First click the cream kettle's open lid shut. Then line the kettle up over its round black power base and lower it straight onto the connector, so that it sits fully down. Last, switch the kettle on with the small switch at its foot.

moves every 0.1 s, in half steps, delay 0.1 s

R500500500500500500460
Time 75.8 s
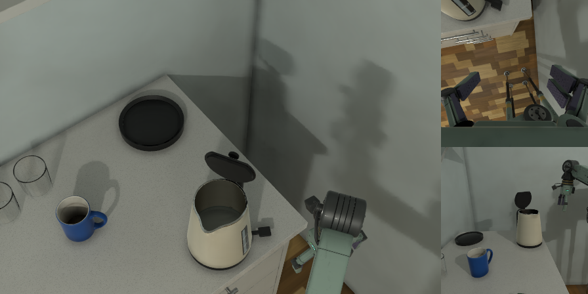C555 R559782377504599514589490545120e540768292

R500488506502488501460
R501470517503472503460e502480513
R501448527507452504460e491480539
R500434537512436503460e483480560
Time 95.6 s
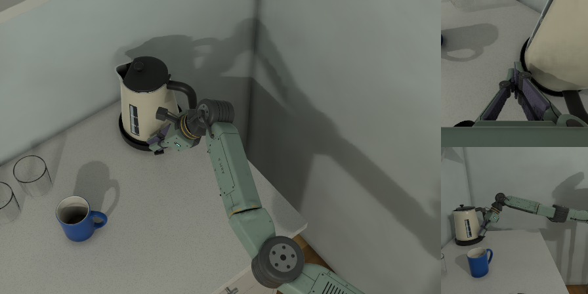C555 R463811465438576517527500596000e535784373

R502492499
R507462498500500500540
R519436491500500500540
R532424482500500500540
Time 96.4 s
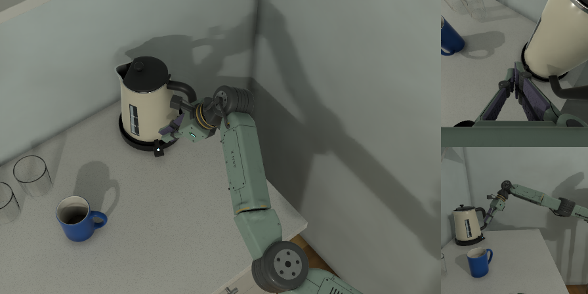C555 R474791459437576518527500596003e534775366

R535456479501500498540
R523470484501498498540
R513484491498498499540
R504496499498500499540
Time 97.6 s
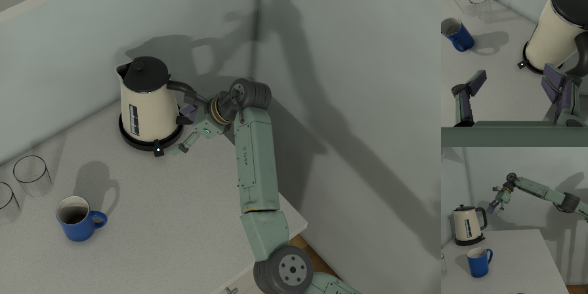C555 R481782454437576517527500596107e535768361

hold
hold
hold
hold
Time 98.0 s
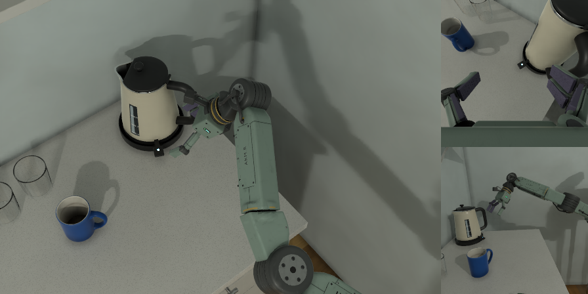C555 R481782454437576517527500596120e535768361

hold
hold
hold
hold
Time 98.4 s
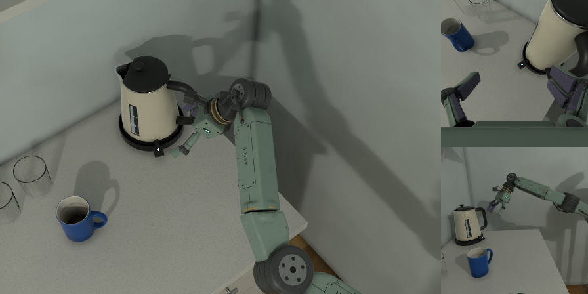C555 R481782454437576517527500596120e535768361

done
